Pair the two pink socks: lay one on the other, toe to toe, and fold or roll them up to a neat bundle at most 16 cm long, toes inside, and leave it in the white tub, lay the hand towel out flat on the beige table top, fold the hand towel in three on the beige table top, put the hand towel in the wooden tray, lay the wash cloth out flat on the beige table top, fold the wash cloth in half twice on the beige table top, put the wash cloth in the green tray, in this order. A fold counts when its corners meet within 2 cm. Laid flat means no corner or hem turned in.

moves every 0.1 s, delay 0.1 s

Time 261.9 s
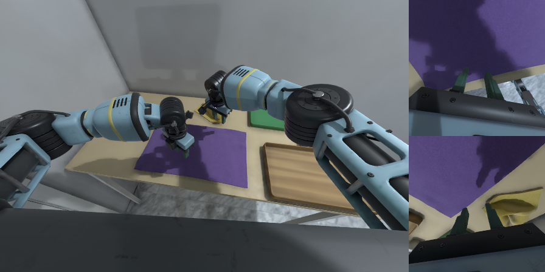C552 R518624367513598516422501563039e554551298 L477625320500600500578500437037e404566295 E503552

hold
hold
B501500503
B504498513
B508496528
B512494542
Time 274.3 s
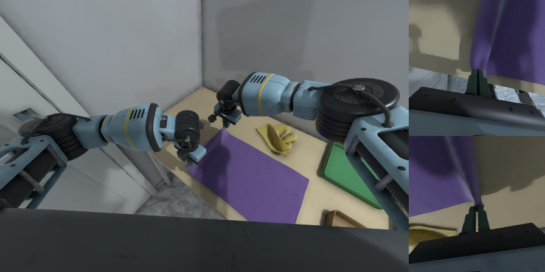C552 R527627362509598520422494562007e570548298 L486628311496600503578505437003e412569297 E503552

R517483488501501502500 L516484486501500502500
R518485487501501501500 L518486485501500502500
R518486486501500501500 L518487485502500502500
R518488485501500502500 L519488486502500502500
R518491485501500502500 L519490487501500502500
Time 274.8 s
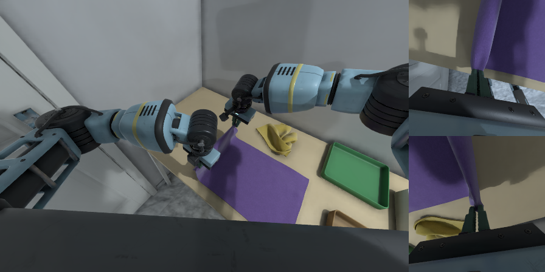C552 R536619355506597523422490562007e586539295 L496619304493600506578510438003e421566300 E503552

R518494485501500501500 L519492487501500502500
R519495485501500502500 L519494486501500502500
R519497485501500502500 L520497485502500502500e526492503
R520499485501500502500 L521500485502500502500e527487503
R520501485501500502500 L520502486501500502500
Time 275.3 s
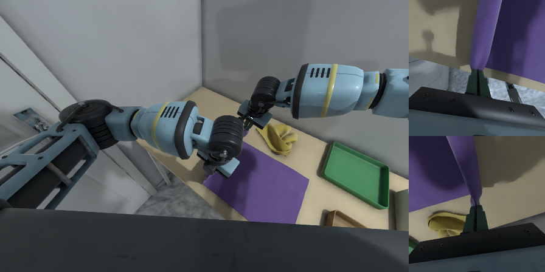C552 R547616345502597525423485562003e603535287 L508616295489599509577514438003e438561302 E503552

R520505485501500501500 L519503486501500502500
R518508485501500501500 L518507485501501502500
R517509485502500502500 L518510486502501502500
R517512486 L517512486502500502500
R518515487501500502500 L517514487
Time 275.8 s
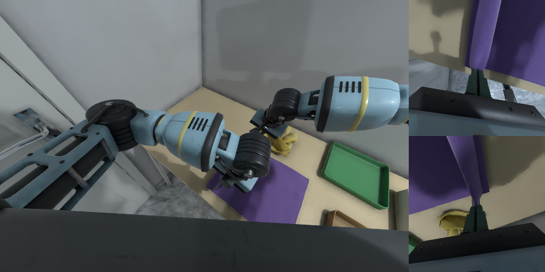C552 R557619338499596528423481562003e613536280 L517620288486598511576518438003e449562301 E503552

R516518489501500502500 L516516489501500501500
R515519492501500502500 L514518489502500502500
R512519492502500502500 L512518490502500502500
R511519492 L510518491501500502500
R508517494501500501500e505506495 L507517492501500501500
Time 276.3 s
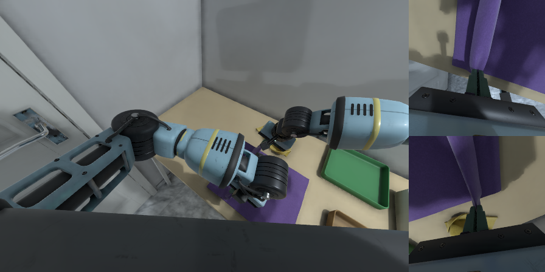C552 R565629333496595530424477561003e621542274 L525629282482597514576522439003e460567298 E503552

R506515496501500501500 L505515494502500501500
R505513497501500501500 L503514495
R504513497501500501500 L502513497
R503509499 L502510498500500501500
R501507500 L501508498
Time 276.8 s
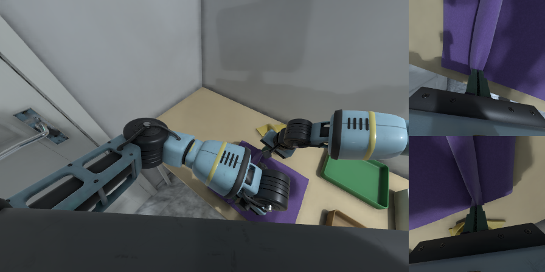C552 R568637331494595532424475561003e623546272 L527637280481597516576525439003e465571295 E503552

R500505500 L501505499501500501500
R500503500 L501503500
R501501500
hold
hold
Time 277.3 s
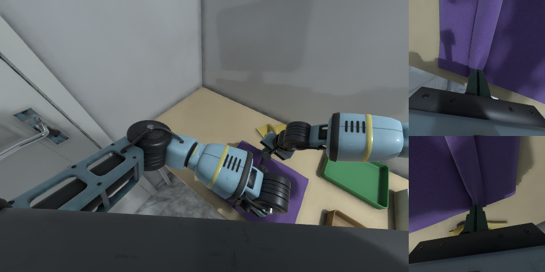C552 R568639331494595532424475561003e623547272 L528639280480597516575526440003e467572294 E503552

hold
R501499500501500501511 L500499500500500500515
R501497499500500500527 L501497499499500500527
R501494498497500497500 L502493499497500497500
R501490498495500493533 L502490499495500494523
R500488499493500491500 L500489501493500492500
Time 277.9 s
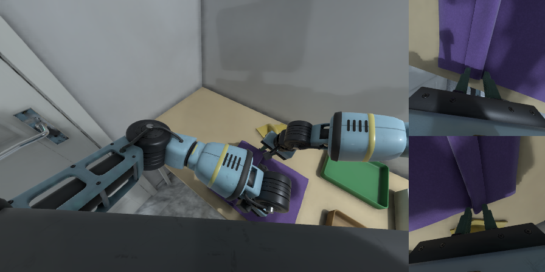C552 R568637330497595530424478561037e622545273 L528637279483598513576521439037e464572295 E503552

R500488500492500491515 L498488502492500491516
R498488503492500491500 L496487503492500490500
R496487504493500491500 L496487503493500491500
R494488504 L495488503496500495500
R495490503498500498500 L496490503
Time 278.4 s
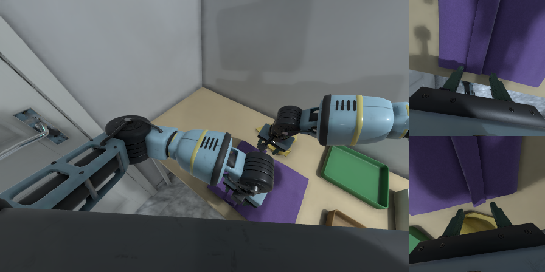C552 R568631331512598518422498562059e615540279 L527631280499600501578502437060e453572298 E503552

L498494501
R500498500500500500500e498496501 L499498501500500500500
hold
hold
hold
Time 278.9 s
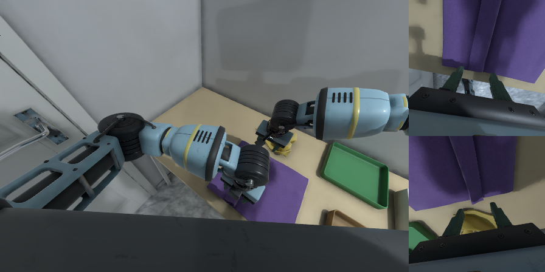C552 R566628332513598516422500563059e613538281 L526628281500600500578500437060e451570299 E503552

hold
R500501500499500499500 L500501500499500499500
R499502500498500497500 L500502500497500497500
R499505500496500494500 L500505500495500494500
R500507500494500493500 L500507500494500492500
R500509500493500492500 L500510500494500492500
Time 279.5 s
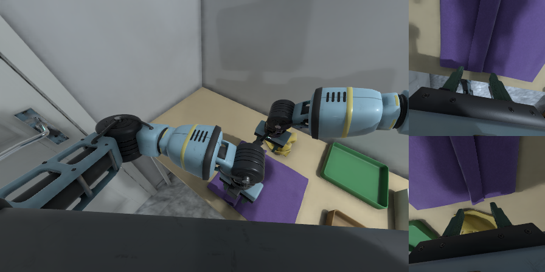C552 R566629332518598513422506562059e610539283 L526629281505600496578494437060e448572299 E503552

R500511500494501492500 L500512500494500493500
R499513499496500495500 L500513501496500495500
R499514498497500497500 L499512501498500497500
R501514499 L499512500499500498500
R501513500 L499513500
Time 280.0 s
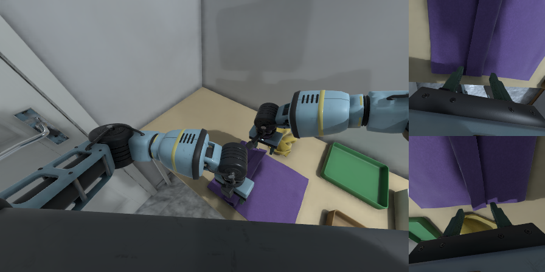C552 R566636331529596503424521561059e601544289 L526636282516598487576479438060e440579297 E503552

R501509500 L500510500
R500506500501500500496 L501506500500500500496
R501504499 L502503499
R502502498500500500497 L502502498500500500496
R503501498 L503500498
